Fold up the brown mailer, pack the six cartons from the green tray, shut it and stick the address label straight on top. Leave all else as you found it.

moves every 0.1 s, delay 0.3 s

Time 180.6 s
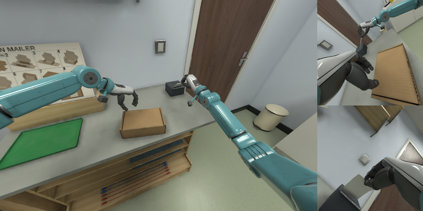C539 R536576403472547584477412542000t515541624i521551625m504552625e581598290 L465584352507600506428509432032t515477624i521429625m504430625e401542276 E485538

R461497458500505500500e458522472
R461498457500504500500t502513495m501494497e468517473
R461500457500504500500e474514472
R462502457500504500500e477511472
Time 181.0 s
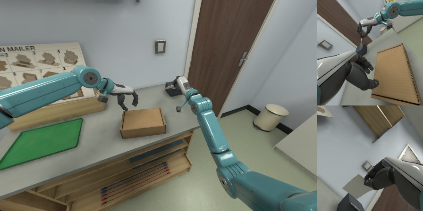C539 R520574386477547585479412543000t515541624i521551625m504552625e562611279 L465584352507600506428509432032t515477624i521429625m504430625e401542276 E485538

R463503456500504501500e479509471
R464505456500504501500e482508472
R464507456500503500500e485507473
R465508455500503499500e488505475
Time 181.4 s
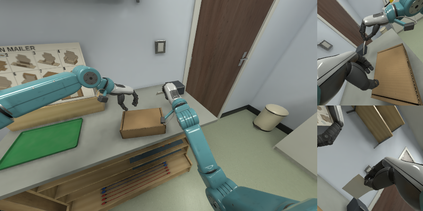C539 R504575368482547586483412544000t515541624i522551625m505552625e551616267 L465584352507600506428509432032t515477624i521429625m504430625e401542276 E485538

R465509455500504500500e492503479
R468508458500504500500e495501486
R480505474e498501494
R492502490
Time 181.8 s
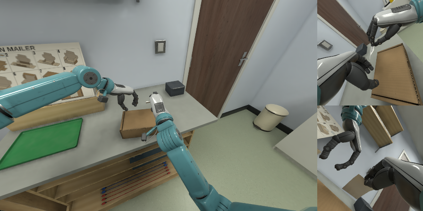C539 R491577351485547587485412545000t515541624i522551625m505552625e546618258 L465584352507600506428509432032t515477624i521429625m504430625e401542276 E485538

R499501500500500500500
hold
hold
R498506500499502504500e500500501
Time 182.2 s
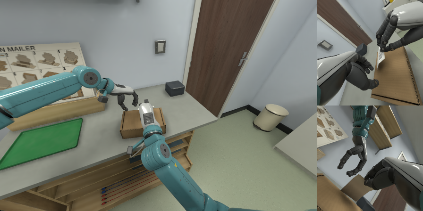C539 R484579342488547587486412546000t515541624i522551625m505552625e545618254 L465584352507600506428509432032t515477624i521429625m504430625e401542276 E485538

R496511499499504507500e501500502 L502501501
R497514497499503506500e507500504 L516507506499502502500
R499514495e513501507 L532513511497505503500
R502514494e517501508 L541517514496506504500
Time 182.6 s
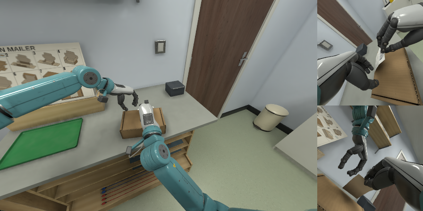C539 R483581342488547587492412547000t515541624i522551625m505552625e545618255 L465584352507600506428509431032t515477624i521429625m504430625e401542276 E485538

R502514493e517500509 L539517514497506504500
R501514492e517499509 L525517508498504503500
R501514492e515499508 L511518503
R500514494e511500503 L502518501
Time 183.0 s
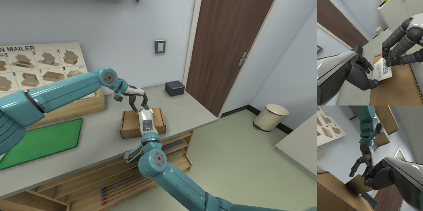C539 R483587339488547587495412547000t515541624i522551625m505552625e551619257 L479590357502600501422502437032t515477624i521429625m504430625e418544284 E485538

R500514495e507501498 L500517501
R501509497 L500510500
hold
R500500499 L499506500
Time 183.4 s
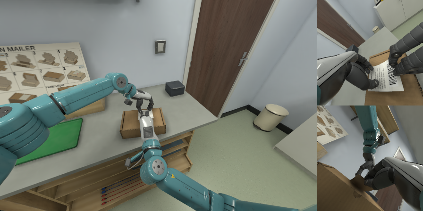C539 R484593337488547587495412547000t515541624i522551625m505552625e556618259 L482597358501600500421501438032t515477624i521429625m504430625e422548285 E485538

hold
hold
Lt499500500
R500498500t501507497i499495498m500497498
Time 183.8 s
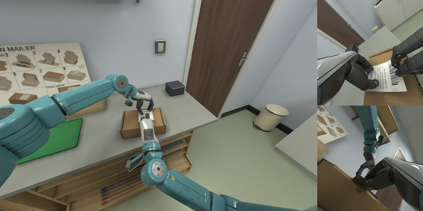C539 R484594336488547587495412547000t515541624i522551625m505552625e557619259 L482598358501600500421501438032t516477624i521429625m504430625e423548285 E485538

R500497501t501500500i500499500m500499500
R499496502t500499500i500501500m500501500
R499496502t500499500i500502500m500502500
R500496503i500501500m500501500
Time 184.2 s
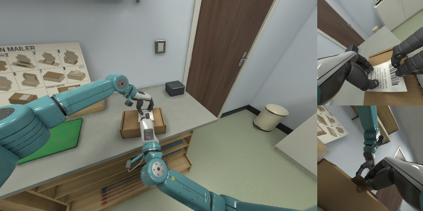C539 R484594336488547587495412547000t515540624i521551625m505552625e557619259 L482598358501600500421501438032t516477624i521429625m504430625e423548285 E485538

R500497503i500502500m500502500
R500497503t500496500i500506500m500506500 Lm501499501
R500497502t500490499i500510500m500510500
R500497502t500494499i500506500m500505500 Lt498500501i500501500
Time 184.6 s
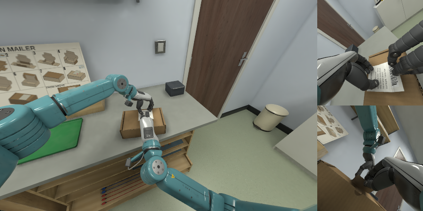C539 R484592337487547587495412547000t516538624i521553625m505553625e556618260 L482598358501600501421501438032t516477624i521429625m504430625e422548285 E485538

R500497503t499490499i500508500m500507500
R500497503t499494500i500505500
R499497503t499492500i500507501m500507501
Rt499495500 Lt498501500i500499500m500498500
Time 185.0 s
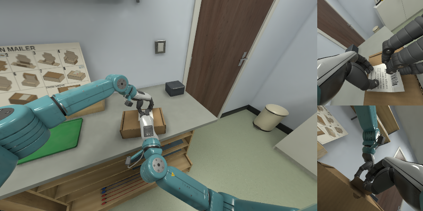C539 R484591338487547587495412547019t516528624i521562625m505562625e555618261 L482597358501600501422501438031t515476625i521430625m505430625e422548285 E485538

R500499501i500502500
R501500497 Lt498501499m499498500
R502500491t500501500
R502499486t500503500
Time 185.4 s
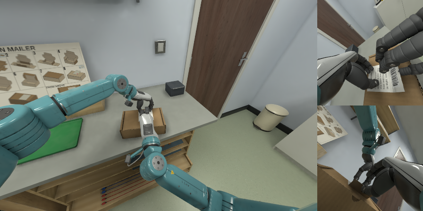C539 R484590339487547587495412547033t515520624i521568626m505568626e555618261 L482598358501600501422501438031t515476625i521430625m505430625e422548285 E485538

R502498484t500505500
R502499483t500506500 Lm500498501
R502500485t500504500
R502501489
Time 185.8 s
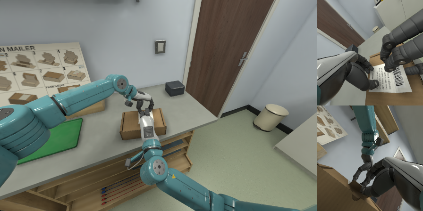C539 R484590335487547587495412547034t515520624i521568625m505569626e555618259 L482598358501600501421501438032t515478624i521430625m504430625e422548285 E485538

Lt500498500i500501500m500500501
Rt500501500 Lt501493499i500504499m500501500
Lt501490499i500506499m500502500
Li500504499
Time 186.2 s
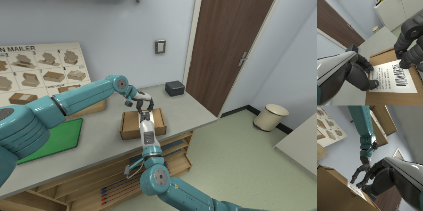C539 R485590330487547587495412547029t515524624i521568625m505569626e556619255 L482598358501600501421502438032t515477624i521430625m504429625e422548285 E485538

Lt500497499i500501500m500502500
Lt500501500i500498500m500501500
R500502495 Lt500504501i500497501
R502507487 Lt500505501i500497501m500500501
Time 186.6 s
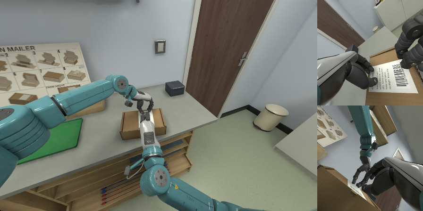C539 R485590330487547587495412547028t515525624i521568625m505569626e557619255 L482598358501600501421502438021t516469623i521435624m504430624e422548285 E485538

R503516484e512501489
R504525489e514500492
R504531494e514500493 Lt499503500i500498500
R503533496e512500494
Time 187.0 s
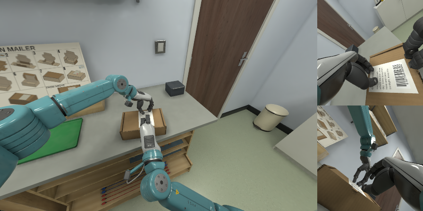C539 R486592326487547587495412547028t515525624i521568625m505569626e557620253 L482598358501600501421502438024t516471623i521433625m504430625e422548285 E485538

R502528499
R500521505 Lt500502501
R499513508 L499504495m500499501
L501504486
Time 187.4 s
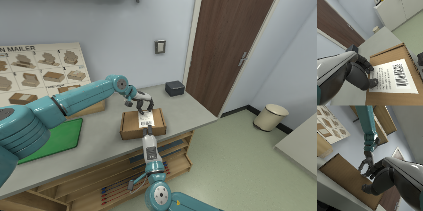C539 R487606323487547587495412547028t515525624i521568625m505569626e564620250 L482598358501600501421502438028t515474623i521432625m504431625e422548285 E485538

L503505478i500499500
Ri500502501m499501500 L503505476
L504505476
L504505476
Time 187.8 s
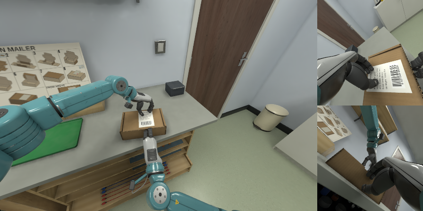C539 R487609325487547587495412547027t515525624i521567625m505568625e564620250 L483598355501600501422502438028t515474624i521431625m504430625e420548284 E485538

L504505476499499500500e487494495
Ri499503500 L503504476
L503504481
L501504490
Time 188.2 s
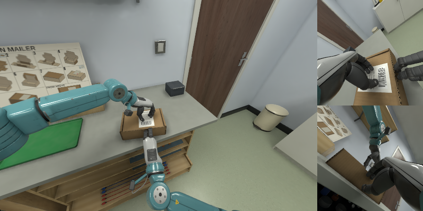C539 R487609325487547587495412547028t515525624i521567625m504568625e564620250 L485598344501600502422502438029t515475624i521431625m504430625e411546281 E485538

R500501502500501500500i500503501m501500500
hold
Ri500504501
R501498502 L499501499
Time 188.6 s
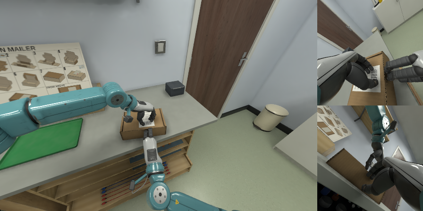C539 R487609325487547587495412547028t515525624i521567625m504568625e564620250 L485598339501600502422502437029t515474624i521431625m504430625e409544280 E485538

R502486500 L496489500
R503472498t500498500i501507500m500503500 L490475502t500501500
R506463501i501506500 L478469501500499500500t500502500i500499501
R510461508t500497500i500503500 L466474499499498500500t500503500i500498501m500499500
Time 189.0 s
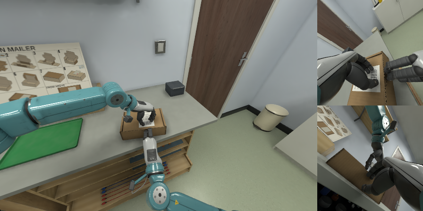C539 R487608325488547587495412547028t515525624i521568625m505568625e564620250 L485598339501600501422501437030t515475624i521431625m504430625e409544280 E485538

R514459516t500495500i500502500m500505500e499498517 L456479498499497500500t500506500i500495500m500495500e473489483
R516458521t500497500i499500500m500503500e501495530 L451482497500497501500t500502500i500498500m500498500e471490480
R517457523t500492500i500505500m500507500e501493534 L450483496500497501500t500506500i500494500m500494500e471493478
R516460522t500494500e498493530 L450483496499497500500t500502500i500498500m500498500e474496478
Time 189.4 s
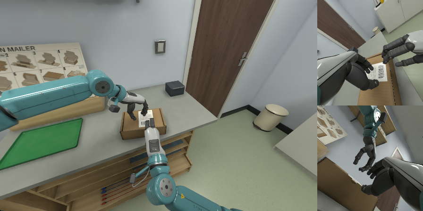C539 R491591328488547587495412547037t515522624i521574626m504572625e563619253 L472586339501600500424501435035t515478624i521428626m504428626e400539275 E485538

R510475514 L449483496499497500500t500507500i500493500m500493500e477496479
R504490505 L452485497499497500500t500506500i500494500e480497480
L470490498
L489497499
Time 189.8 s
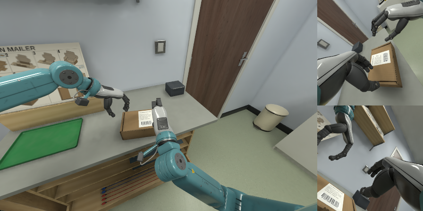C539 R497576336488547587495412547049t515515624i521579626m504579625e563617265 L451579338501600500427501432045t515483624i521423626m504423626e389537265 E485538

L499500500500500501500
R500501500
hold
hold
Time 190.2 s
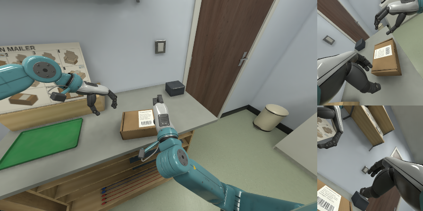C539 R497575336488547587495412547050t515515624i521579626m504579625e562617265 L443576337500600500428500431054t515488624i521418626m504419626e385536262 E485538

hold
hold
hold
hold
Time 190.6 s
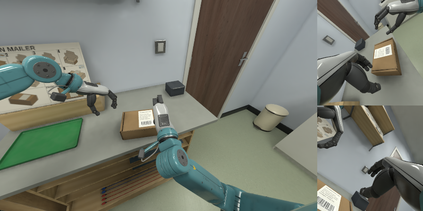C539 R497575336488547587495412547050t515515624i521579626m504579625e562617265 L443576337500600500428500431054t515488624i521418626m504419626e385536262 E485538

hold
hold
hold
hold
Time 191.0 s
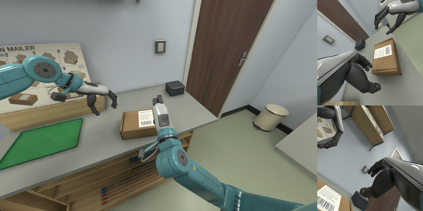C539 R497575336488547587495412547050t515515624i521579626m504579625e562617265 L443576337500600500428500431054t515488624i521418626m504419626e385536262 E485538

hold
hold
hold
hold
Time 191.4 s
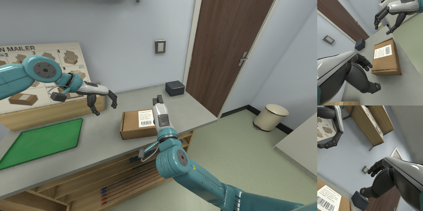C539 R497575336488547587495412547050t515515624i521579626m504579625e562617265 L443576337500600500428500431054t515488624i521418626m504419626e385536262 E485538

done
